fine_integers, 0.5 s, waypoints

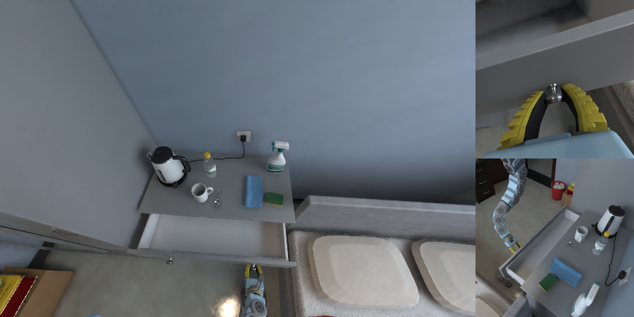R 355 65 708, 43 61 -66, 82 -57 0, 26. Base. Camera 258 63 1761, 30 50 -81, 86 -51 0
35545,6521,70770,-22757,-11821,-10215,2637,0,0,0

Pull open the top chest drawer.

31633,1323,70597,-22797,-11808,-10146,7,2,-2,0
